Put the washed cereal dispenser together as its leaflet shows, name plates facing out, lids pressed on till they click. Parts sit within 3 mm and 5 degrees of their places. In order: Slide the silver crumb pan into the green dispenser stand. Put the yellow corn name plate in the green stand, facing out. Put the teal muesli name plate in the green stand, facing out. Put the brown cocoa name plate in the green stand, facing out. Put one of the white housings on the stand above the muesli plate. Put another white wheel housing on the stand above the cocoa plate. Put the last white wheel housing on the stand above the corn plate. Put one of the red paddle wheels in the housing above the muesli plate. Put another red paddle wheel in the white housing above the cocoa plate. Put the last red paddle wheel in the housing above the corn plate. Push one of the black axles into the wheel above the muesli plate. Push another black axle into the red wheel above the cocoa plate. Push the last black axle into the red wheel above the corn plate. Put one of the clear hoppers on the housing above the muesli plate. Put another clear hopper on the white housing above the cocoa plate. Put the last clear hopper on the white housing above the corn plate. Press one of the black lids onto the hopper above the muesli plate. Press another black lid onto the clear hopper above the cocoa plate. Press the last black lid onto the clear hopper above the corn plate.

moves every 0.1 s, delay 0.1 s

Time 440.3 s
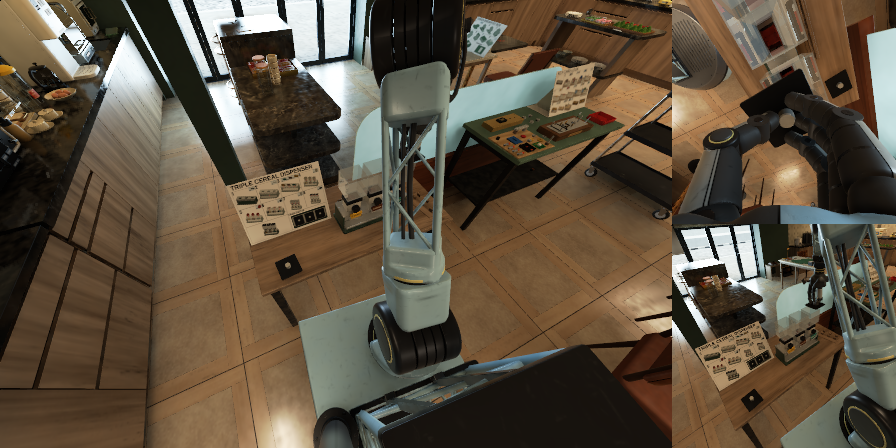C553 R578635447500600504511496599019t500482675i530510676m500524679r470513676e529522348

R514499507501503500500
R505500504t500505499m500487496
hold
hold
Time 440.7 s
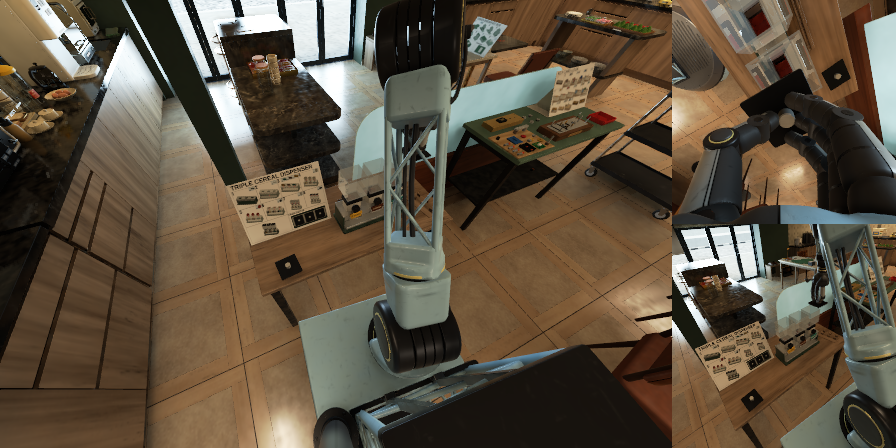C553 R583635450500600504514496599019t500481675i530510676m500523679r470513676e532525352

hold
Ri500501500m500489496
hold
Ri500501501m500490497r500500501
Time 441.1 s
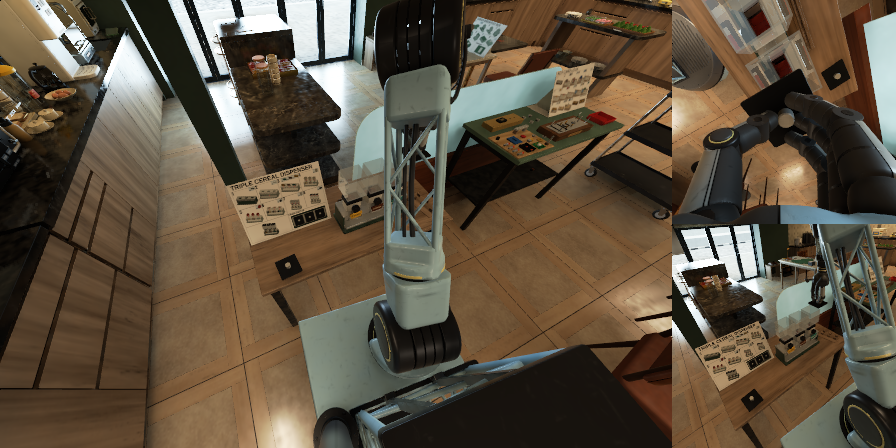C553 R583635450500600505514495599019t500481676i530510676m500523679r470513676e531525352

Rt500505498
hold
Rr500501500
R499501500t500504499i500501500m500491497
R492505502499500500500
R483509503498500500500
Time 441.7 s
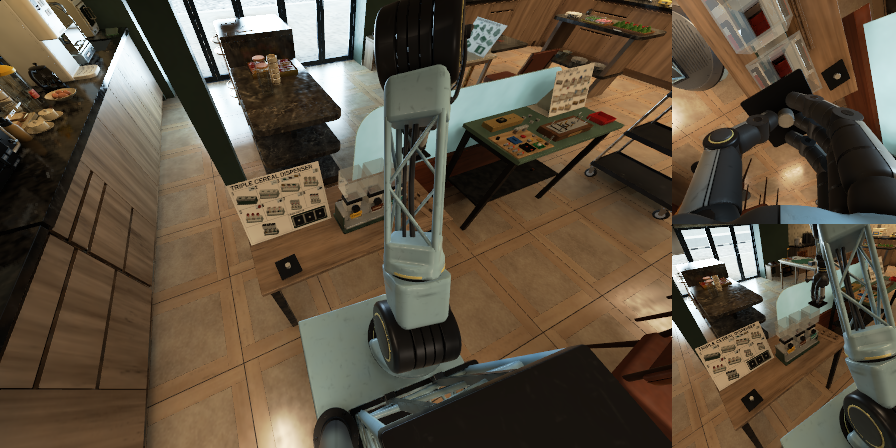C553 R583636450500600505514496599019t500480676i530511677m500523679r470513677e531525352

R476512505497500499500
R476513504497501499500t500505498
R482513503
R489511502499500500500
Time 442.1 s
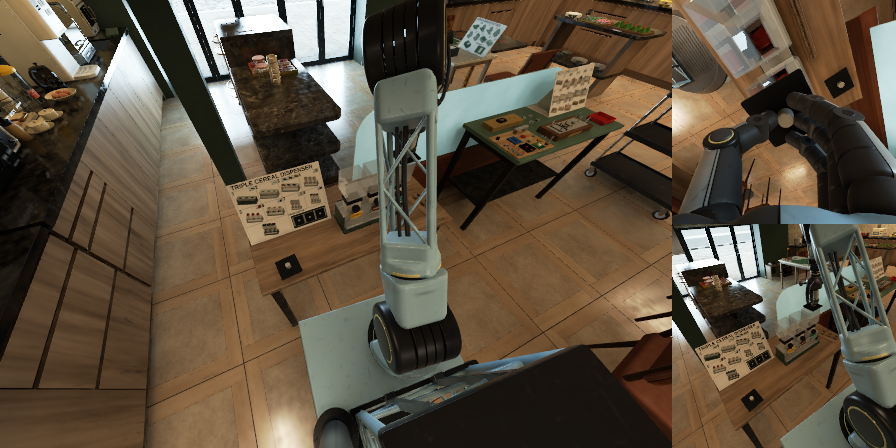C553 R574641452501600501515499599019t500480676i530512677m500523679r470514677e528528354

R495509501
R498508500t500506498
hold
R500501500500500501500
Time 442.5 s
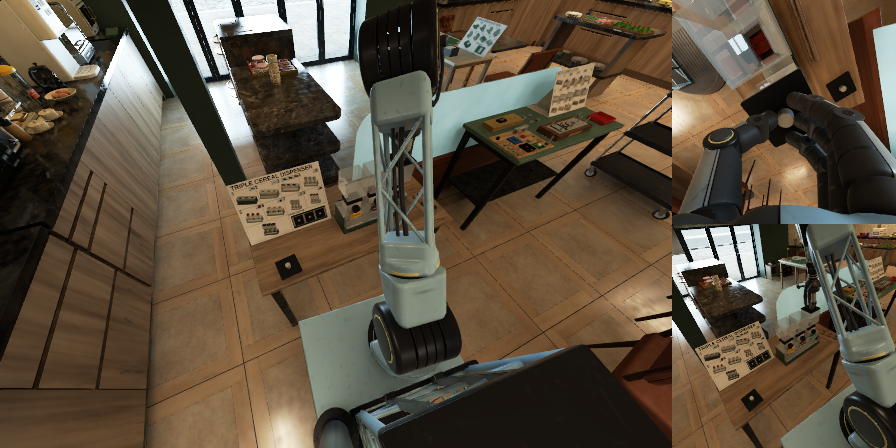C553 R571645452501600500515500599019t500480676i530512677m500523679r470514677e526529356

hold
hold
hold
hold
